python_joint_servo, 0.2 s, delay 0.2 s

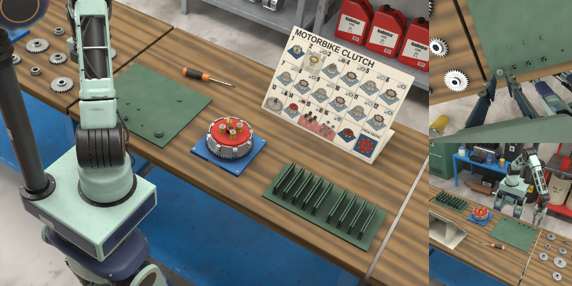R joints -41 38 11 99 -10 45 57, 366 386 962, 0 -1 -100, 0 -100 1, 25. Torso joints 430. Base. Camera -550 -662 2113, 59 36 -72, 56 -83 5
arm.servo_j([-0.711, 0.661, 0.196, 1.721, -0.178, 0.784, 0.999])
arm.gripper.move(0.025)
torso.move(0.430)
base.move(0.000, 0.000, 0.000)

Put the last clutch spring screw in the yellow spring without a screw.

arm.servo_j([-0.712, 0.690, 0.194, 1.725, -0.182, 0.746, 0.995])
